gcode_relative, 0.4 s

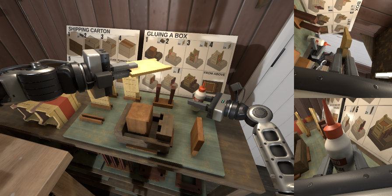R 544 -73 77, 42 89 -20, 91 -42 0, 39. L 428 139 252, 74 -66 -14, 14 -5 99, 7. Base. Head 14 42. Camera 121 20 431, 72 18 -67, 24 -97 0

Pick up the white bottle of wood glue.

T1 G91 G1 X0.0 Y0.0 Z0.0 A0.0 B0.0 C0.0 S37.6
T2 G91 G1 X8.5 Y-11.9 Z-7.8 A-2.0 B-5.2 C-2.1 S0.0
